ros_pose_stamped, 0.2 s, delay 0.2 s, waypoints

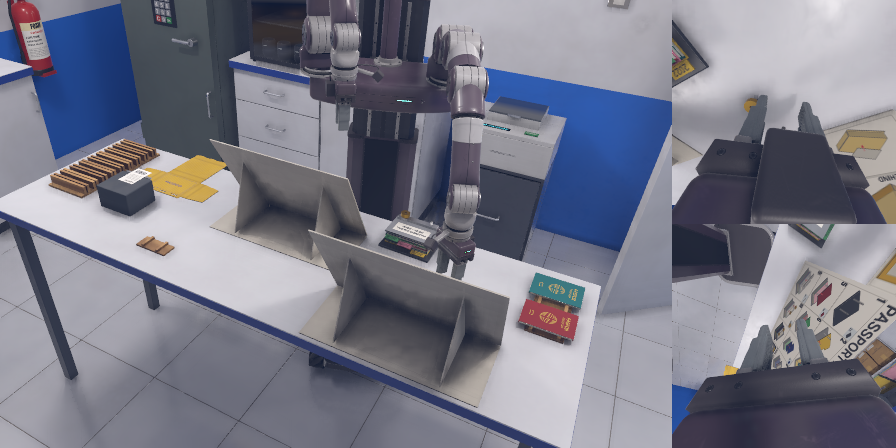R 309 -83 322, 0 0 -100, 95 31 0, 36. L 566 239 56, 0 0 -100, 81 58 0, 46. Base. Camera 1659 116 915, -82 -12 -56, -17 98 3
right_pose: {position: {x: 0.3088, y: -0.0825, z: 0.3218}, orientation: {x: -0.588, y: -0.809, z: -0.001, w: 0.001}}
right_gripper: {position: 0.0362}
left_pose: {position: {x: 0.5665, y: 0.2394, z: 0.0560}, orientation: {x: 0.456, y: 0.890, z: 0.000, w: 0.001}}
left_gripper: {position: 0.0463}
base: {forward: 0.0000, left: 0.0000, turn_left: 0.000}

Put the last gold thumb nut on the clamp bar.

right_pose: {position: {x: 0.3086, y: -0.0826, z: 0.3219}, orientation: {x: -0.588, y: -0.809, z: -0.002, w: 0.001}}
left_pose: {position: {x: 0.5634, y: 0.2339, z: 0.0563}, orientation: {x: 0.456, y: 0.890, z: 0.000, w: 0.001}}
base: {forward: 0.0000, left: 0.0003, turn_left: 0.000}
